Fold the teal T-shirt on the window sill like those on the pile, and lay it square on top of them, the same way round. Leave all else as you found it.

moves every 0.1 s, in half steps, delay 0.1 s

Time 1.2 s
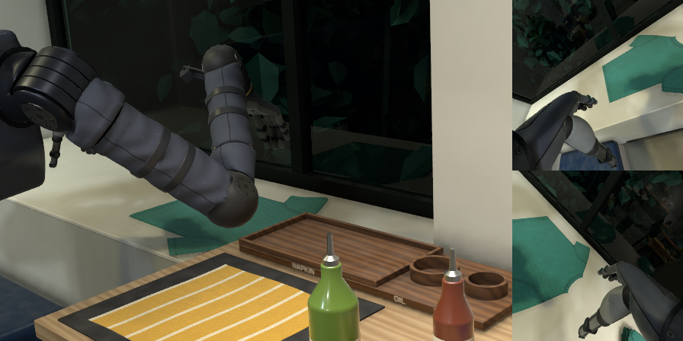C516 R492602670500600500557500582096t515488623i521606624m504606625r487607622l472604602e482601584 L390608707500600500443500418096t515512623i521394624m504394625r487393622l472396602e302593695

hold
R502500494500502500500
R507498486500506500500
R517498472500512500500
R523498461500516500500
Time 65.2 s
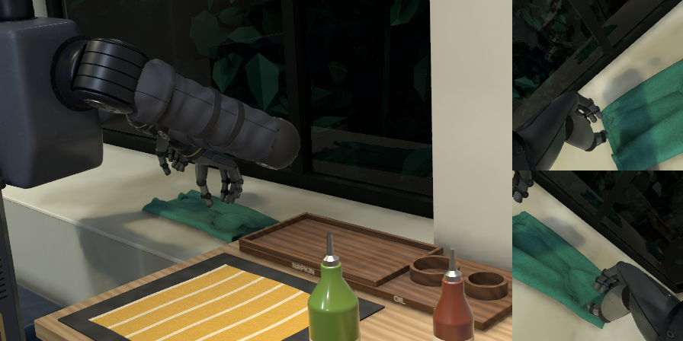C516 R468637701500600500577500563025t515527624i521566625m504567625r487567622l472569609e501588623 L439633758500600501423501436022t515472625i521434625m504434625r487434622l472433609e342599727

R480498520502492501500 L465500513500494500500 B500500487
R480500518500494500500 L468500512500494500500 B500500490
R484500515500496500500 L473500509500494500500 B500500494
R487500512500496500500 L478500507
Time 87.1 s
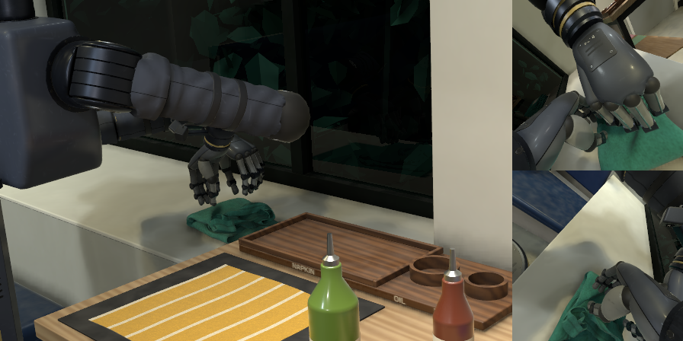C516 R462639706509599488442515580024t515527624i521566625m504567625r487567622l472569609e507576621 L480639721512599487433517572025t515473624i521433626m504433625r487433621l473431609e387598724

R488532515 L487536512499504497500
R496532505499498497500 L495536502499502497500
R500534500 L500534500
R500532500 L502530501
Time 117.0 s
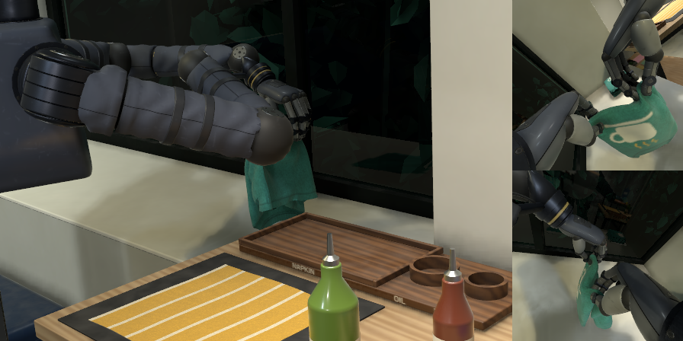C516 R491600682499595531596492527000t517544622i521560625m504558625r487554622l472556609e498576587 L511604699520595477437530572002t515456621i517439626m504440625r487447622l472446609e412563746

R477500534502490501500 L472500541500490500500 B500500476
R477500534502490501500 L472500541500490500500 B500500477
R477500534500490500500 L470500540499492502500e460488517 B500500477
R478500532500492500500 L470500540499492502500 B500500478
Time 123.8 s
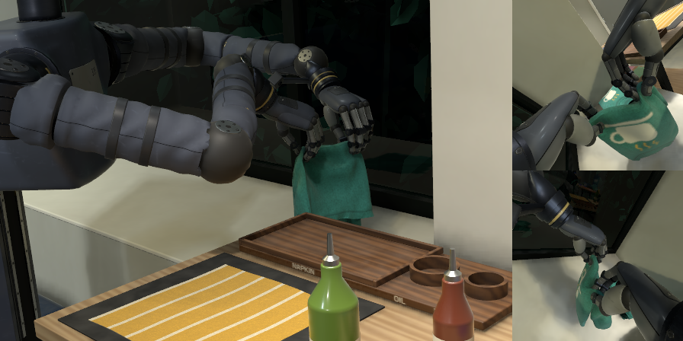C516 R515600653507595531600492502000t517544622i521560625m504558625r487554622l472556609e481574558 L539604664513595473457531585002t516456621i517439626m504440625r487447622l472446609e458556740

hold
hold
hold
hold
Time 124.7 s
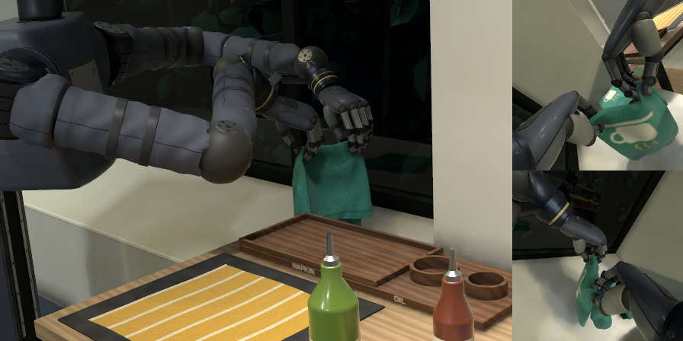C516 R515600653507595531600492502000t517544622i521560625m504558625r487554622l472556609e481574558 L539604664513595473457531585002t516456621i517439626m504440625r487447622l472446609e458556740

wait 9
R499502496e503494492 L499500496500498500500
R500502489500498500500e505486487 L498502493500496500500
R502504484498496499500e505484481 L498504489500494500500
R501504479498496499500e503486474 L497504486500492500500
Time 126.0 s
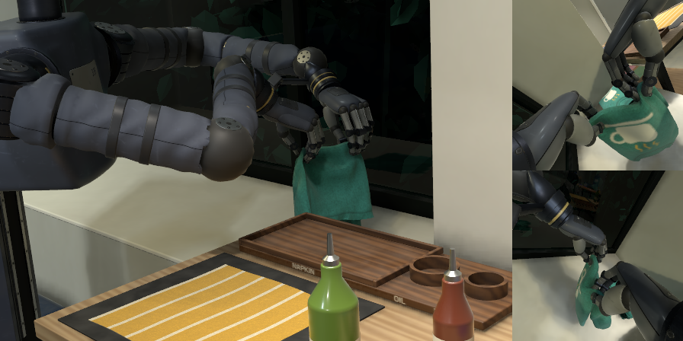C516 R515600651507595531600492503000t517544622i521560625m504558625r487554622l472556609e482572556 L539604663514595473456530584002t516456621i517439626m504440625r487447622l472446609e458557740

R501506475498496499500e498504471 L496506482498492499500
R502508471498496499500e495512473 L497508480500490500500
R503510469498496499500 L497510478500488500500
R507508464496496499500 L501508475499488497500
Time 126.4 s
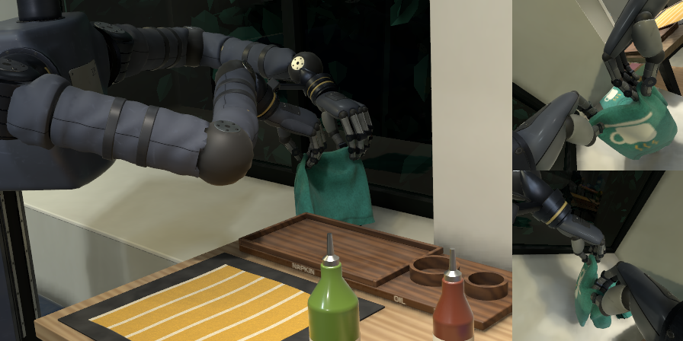C516 R515602646507595529599491506000t517544622i521560625m504558625r487554622l472556609e482572551 L538606659516595474450531581002t516456621i517439626m504440625r487447622l472446609e458557740

R508510460496496499500 L500510470499488497500
R509510458496496499500 L501510468500488500500
R509512458498496499500 L503510469500488500500
R511512459498496499500 L505510470499488497500
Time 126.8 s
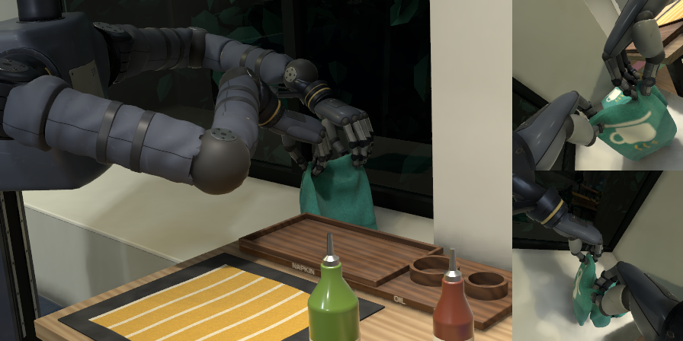C516 R517604637507596527599490510000t517544622i521560625m504558625r487554622l472556609e481573543 L539608653519595475443531576002t515456621i517439626m504440625r487447622l472446609e460557738

R512512462496498499500 L505510470499490497500
R513510464 L508510473500492500500
R514510467498500499500 L510512474500494500500
R519510466498500499500 L511510474498494499500
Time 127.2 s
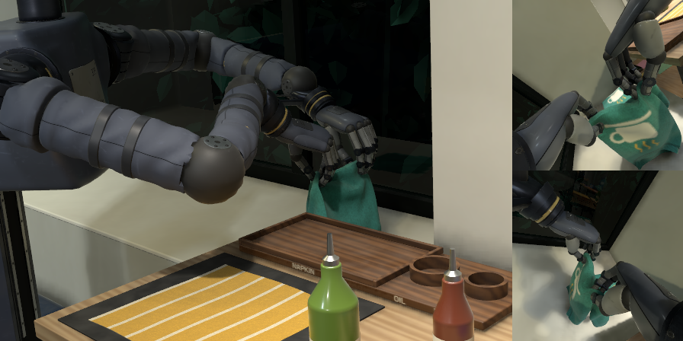C516 R520607629507596525599490511000t517544622i521560625m504558625r487554622l472556609e479574535 L541610647521595476438532572002t515456621i517439626m504440625r487447622l472446609e464559736

R520510469496500501500e496492477 L513508475
R521510472e497490480 L516508478
R523510472498502499500 L519510477
R523510472498504499500 L520510475
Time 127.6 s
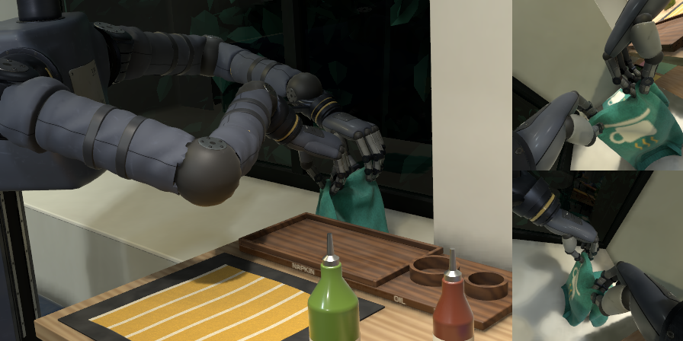C516 R525609623507597523599490511000t517544622i521560625m504558625r487554622l472556609e477573530 L544613641522594476437533570002t515456621i517439626m504440625r487447622l472446609e469562732

R525508473498508499500 L522508476499500497500
R527508474498508499500 L524506475t504475487
R527508474498508499500 L526508475
R527508474498510499500 L526508475500502500500
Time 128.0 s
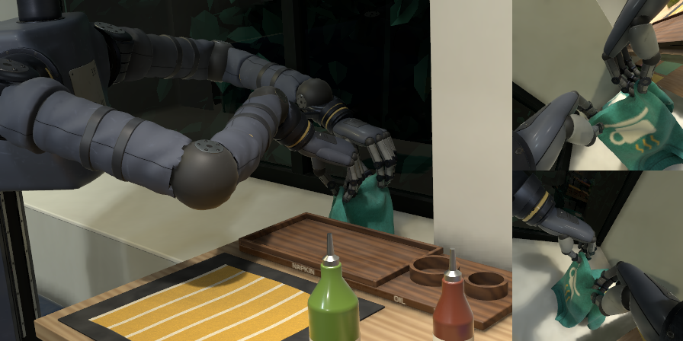C516 R530611618509597522599490507000t517544622i521560625m504558625r487554622l472556609e476574528 L548614637522594475437534570002t515456621i517439626m504440625r487447622l472446609e474564728

R524510475498510499500 L523508477r500501500e523500477
R524510475498510499500 L523508477499502497500
R523510477497508501500 L523508479
R523510477496508501500 L523510479
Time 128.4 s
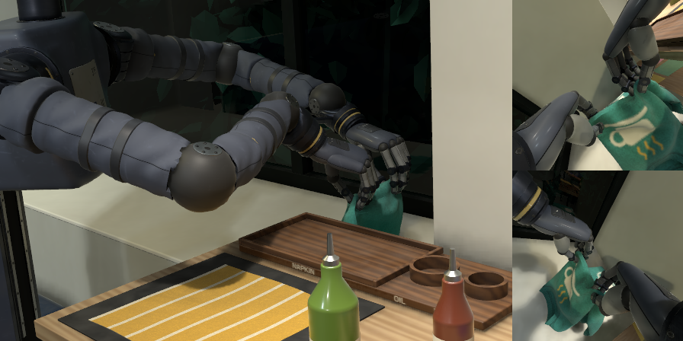C516 R535613612510597520599489500000t516544622i521560625m504558625r487554622l472556609e476574526 L554616631522594474438534571002t515456621i517439626m504440625r487447622l472446609e479565722

R523510479496508499500 L523510479
R523512479498508499500 L522512480498502499500
R523512479498506499500e499496496 L522512480
R525512477498506499500 L523512479500502500500
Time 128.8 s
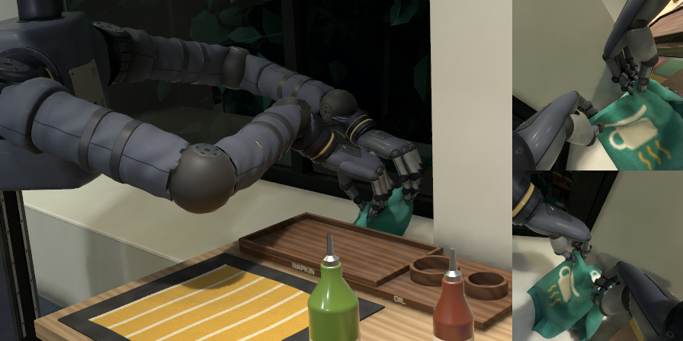C516 R541616607511598517599490494000t516544622i521560625m504558625r487554622l472556609e476574526 L559619626522594473439535572002t515456621i517439626m504440625r487448622l472446609e483567717

R523512479496508499500 L522512480501502498500
R521516478496508499500 L522512480499502497500
R522514480499508497500 L520512480498502499500
R522514480498508499500 L521512482500502500500
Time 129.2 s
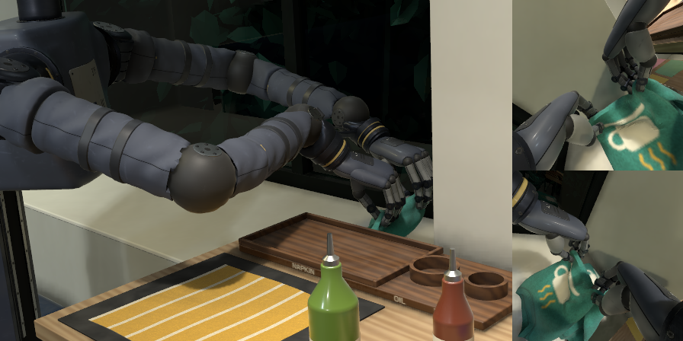C516 R546618602513598515599489490000t516544622i521560625m504558625r487554622l472556609e476574526 L564621622523593473441535572002t515456621i517439626m504440625r487448622l472446609e487569711

R522514480498506499500 L521512482500502500500
R520514480498506499500 L520514482
R520514482498506499500 L520512482499502497500
R519512483498506499500 L519510483
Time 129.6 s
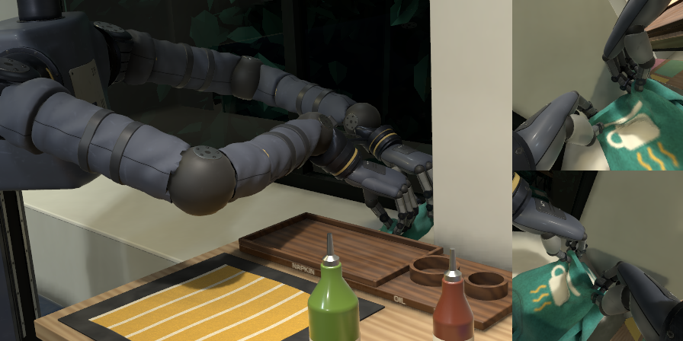C516 R551622598514598513598488484000t516544622i521560625m504558625r487554622l472556609e475575527 L569625618522593472442536573002t515456621i517439626m504440625r487448622l472446609e490571705

R519512483498506499500 L519512483
R519514483498506499500 L519514483
R519514483498506499500 L518512485500502500500
R517514483500506500500 L518510485498502499500
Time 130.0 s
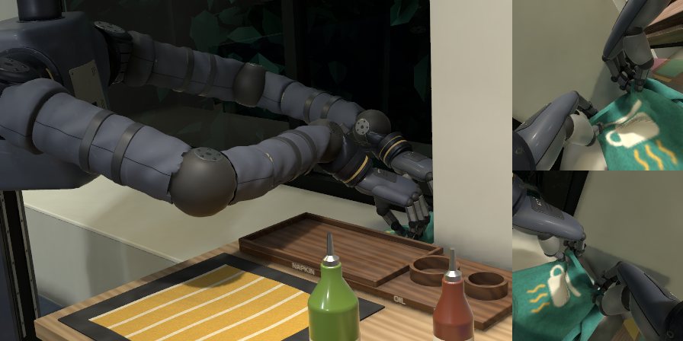C516 R555625594515598511597488480000t516544622i521560625m504558625r487554622l472556609e475576528 L573627614522593472443536574002t515456621i517439626m504440625r487448622l472446609e492574699

R516512485500506500500e503496503 L516510487
R513510488 L513510488
R512508490498504499500 L512510490
R510510491 L510508491
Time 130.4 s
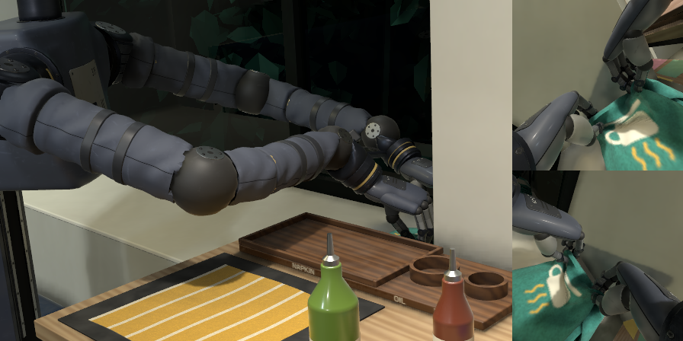C516 R559627591515598510597488477000t516544622i521560625m504558625r487554622l472556609e476576529 L576629612522593471443537574002t515456621i517439626m504440625r487448622l472446609e493577694

R509508493500502500500 L507506492499500497500
R507506492500502500500 L508504495
R507504494 L506504496
R503502497500502500500 L504502495
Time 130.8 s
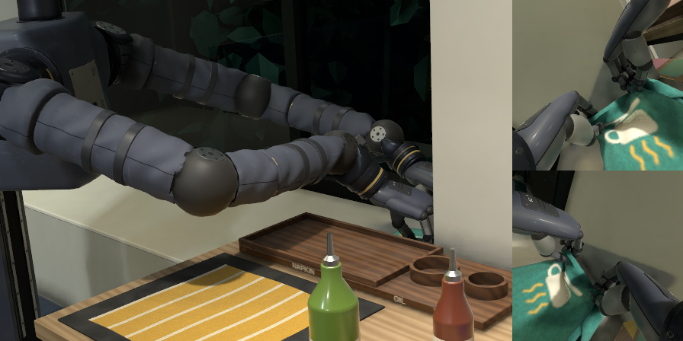C516 R561629589515598509596488475000t516544622i521560625m504558625r487554622l472556609e476577530 L578631610523593470444538574002t515456621i517439626m504440625r487448622l472446609e493579691

L503502499
R500500500
hold
L500500500500502500500
hold
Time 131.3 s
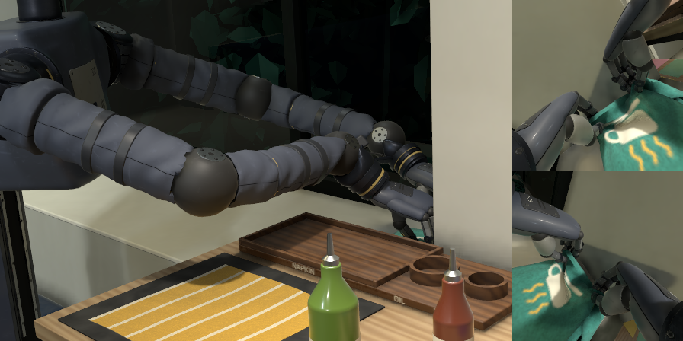C516 R561630589515598509596488475000t516544622i521560625m504558625r487554622l472556609e476577530 L578631610523593470444538574002t515456621i517439626m504440625r487448622l472446609e493580689

hold
R501500498 L501500498
R503502497 L503502497
R507506494498502499500 L507504494
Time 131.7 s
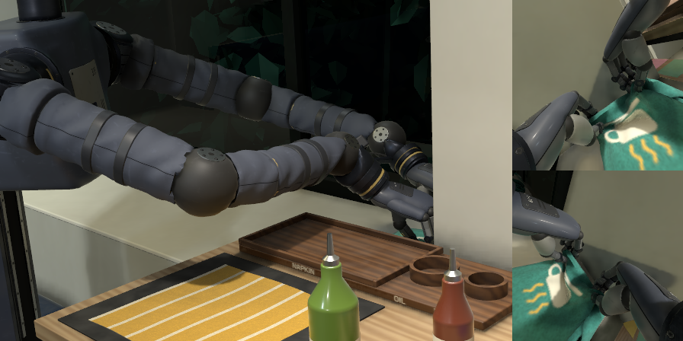C516 R561630589515598509596488475000t516544622i521560625m504558625r487554622l472556609e476577530 L579631610523593470445538574002t515456621i517439626m504440625r487448622l472446609e493580689

R509508493 L507506492
R509508493 L509506493
R509508493500502500500 L511506493500500500500
R509508493 L510506491500502500500
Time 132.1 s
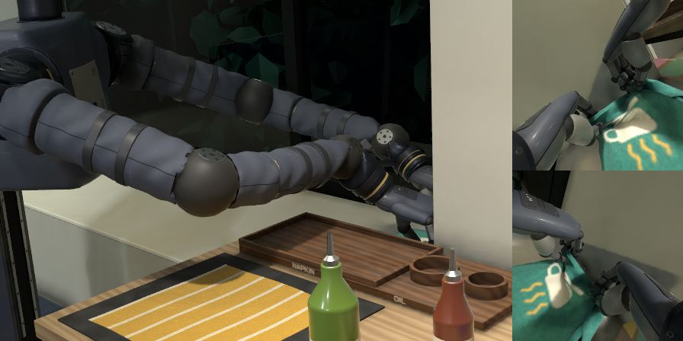C516 R563631587515598508596487474000t516544622i521560625m504558625r487554622l472556609e476577531 L580633608523593470444538574002t515456621i517439626m504440625r487448622l472446609e494581686

R510508491498502499500 L510506491
R510508491 L510506491
R509508493 L512506491
R510508491500502500500 L510508491
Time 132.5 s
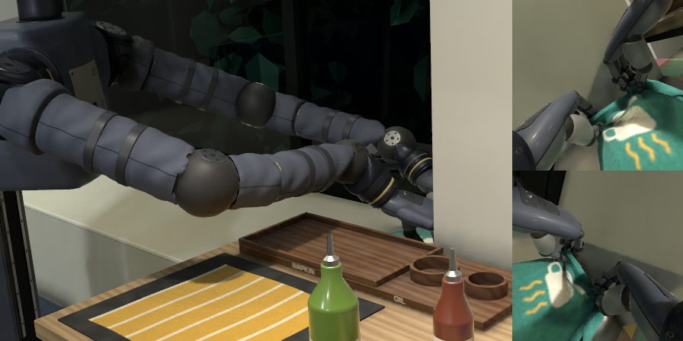C516 R565633586516599507595487473000t516544622i521560625m504558625r487554622l472556609e476578532 L582634606522593470445538575002t515456621i517439626m504440625r487448622l472446609e495582681

R510508491 L510508491500502500500
R509508493498502499500 L510508491
R507508494 L509506493
R506506496 L508504495
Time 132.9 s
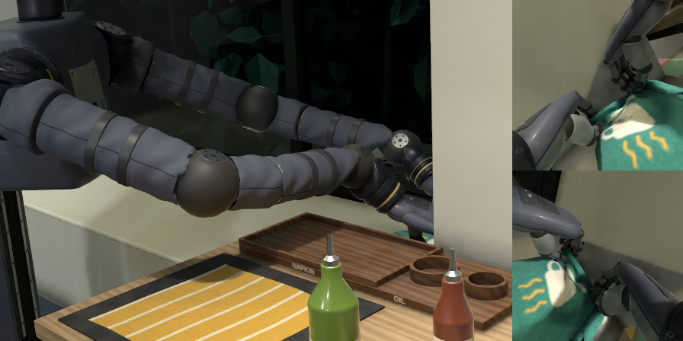C516 R567635584516599507595487472000t516544622i521560625m504558625r487554622l472556609e476578533 L584635605522593469446538575002t515456621i517439626m504440625r487448622l472446609e495583675

R504504495 L506504496
R503502497500502500500
R501502498
hold
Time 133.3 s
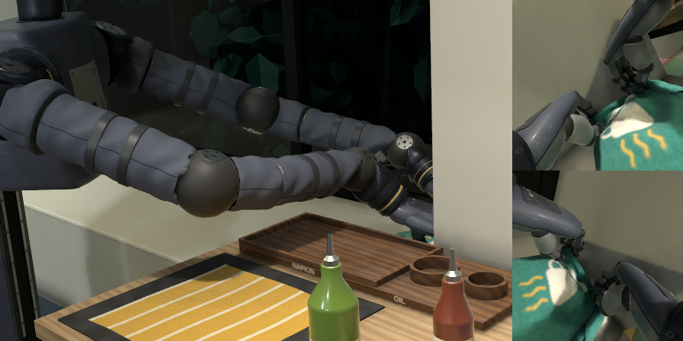C516 R568636583516599506595486471000t516544622i521560625m504559625r487554622l472556609e477578534 L586636604522593469446537575002t515456621i517438626m504440625r487448622l472446609e495583672

hold
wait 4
R500500500t503523488i499483493m501492496r500501500l500501500 L500500500t503479489i503521492m500509496r500498500l500499500
R498498499t501508496i499493497m501499498r500506500l500506501 L500498500t501494497i503512496m500502498r500492500l499493501
R497496501t499489502i499504500m500506500r501507499l500511500 Lt500512502i503498499m500495499r501489500l500489500
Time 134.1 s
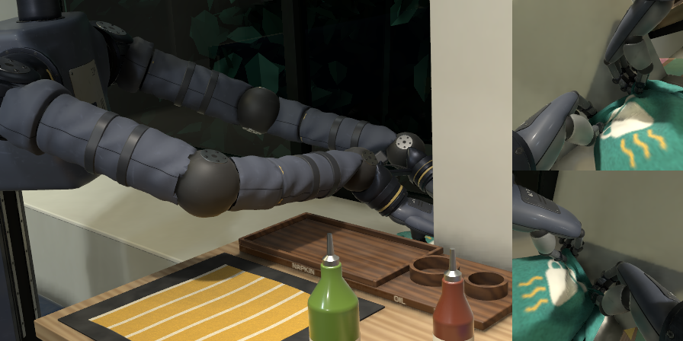C516 R568636583516599506595486471000t516544622i522560625m504559625r487554622l472556609e477579534 L586636604522593470446537575002t516456621i517438626m504440625r487447622l472445609e495583672

R497496501t499482502i499508500m500508500r500511499 L503496499t499518503i503493500m500492500r500486500l500486500
R497498501t499480503i500509501m500508501r500509500l501507500 Lt499519503i502492499m500492500r500491500
R497498501t500488501i500506500m500504500l500505500 L500496500t499516502m500495500r500494500l501494500
R497498501t500496501i500501500m500501500 Lt499512501i500498500m500499500
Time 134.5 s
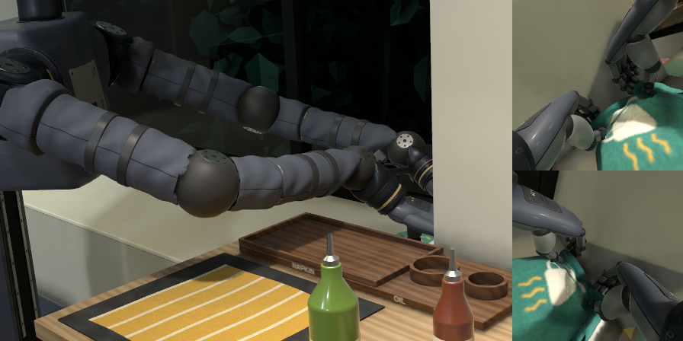C516 R568635583516599506595486471022t515529624i521566625m504566625r487565621l472566609e476578534 L586636603522593469446538575022t515470624i521433626m504433625r487433622l472432609e496582672

R497496501t500501500r500501500l500502500 L499500502t500510501
L499498502t500508501i500501500
R500494500t500501500 L499496502t500503501r500503500l500502500
R499486502 L499490502t500494499i500503499m500501499r500505500l500504500
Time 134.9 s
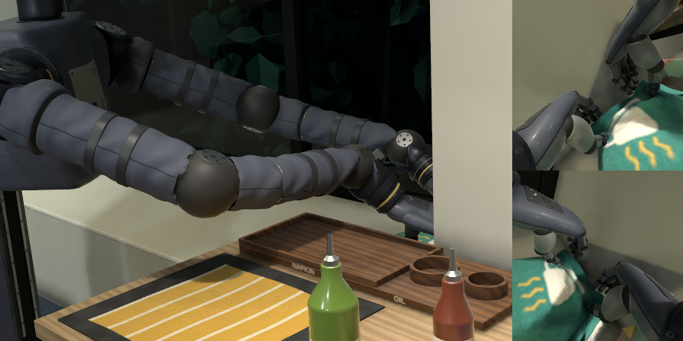C516 R567634583516599506595486471026t515526624i521567625m504568625r487567622l472570609e476578533 L586635603522593469446538575031t515477624i521431625m504431625r488431622l473430610e496582672

R499478502 L500482500t501486497i500505499m500503499
R498476499 L500476500t501482496i500507499m500504499
R498476499e505482493 L500476500t501488497i500505499l500502500e508482514
R500476500 L502476501t499509502i500496501m500498501r500495500l500496500
